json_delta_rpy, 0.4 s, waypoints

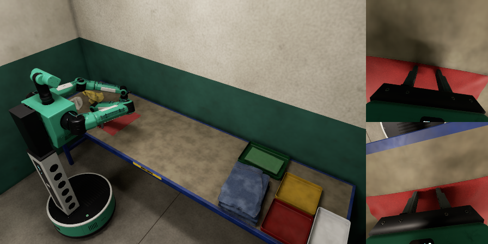R 417 37 14, 0 0 -100, 2 100 0, 47. L 742 32 14, 1 0 -100, -2 -100 0, 48. Base. Camera -594 -1562 1470, 64 44 -63, 57 -82 0

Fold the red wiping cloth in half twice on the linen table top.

{"right": {"position": {"x": 1.3, "y": -0.1, "z": -2.8}}, "left": {"position": {"x": -0.2, "y": -0.5, "z": -3.2}}, "base": {"forward": 0.2, "left": 0.0, "turn_left": 0.0}}
